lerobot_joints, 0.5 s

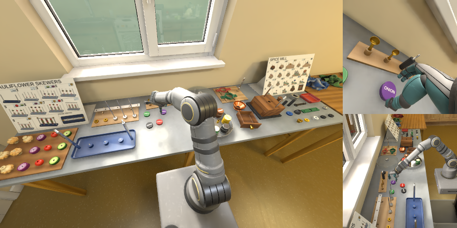R joints 0 35 21 93 -62 43 88, 582 86 46, 0 0 -100, 87 -50 0, 56, tips 13 5 104, 18 73 105, 3 73 106. Torso joints 447. Base. Camera 16 143 636, 64 -13 -75, -20 -98 0
{"j1.pos": -0.5, "j2.pos": 34.8, "j3.pos": 20.9, "j4.pos": 92.8, "j5.pos": -61.6, "j6.pos": 42.9, "j7.pos": 88.2, "grip.pos": 69, "thumb_x.pos": 12.7, "thumb_y.pos": 5.0, "thumb_z.pos": 104.4, "index_x.pos": 18.1, "index_y.pos": 73.3, "index_z.pos": 105.3, "middle_x.pos": 2.9, "middle_y.pos": 73.4, "middle_z.pos": 105.5, "t1.pos": 447.0, "forward.pos": 0.0, "left.pos": 0.0, "turn_left.pos": 0.0}

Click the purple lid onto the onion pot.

{"j1.pos": -0.8, "j2.pos": 38.3, "j3.pos": 20.3, "j4.pos": 93.3, "j5.pos": -66.4, "j6.pos": 40.9, "j7.pos": 93.3, "grip.pos": 70, "thumb_x.pos": 12.9, "thumb_y.pos": 4.9, "thumb_z.pos": 104.4, "index_x.pos": 18.1, "index_y.pos": 73.1, "index_z.pos": 105.3, "middle_x.pos": 2.9, "middle_y.pos": 73.6, "middle_z.pos": 105.5, "t1.pos": 446.5, "forward.pos": 0.0, "left.pos": 0.0, "turn_left.pos": 0.0}
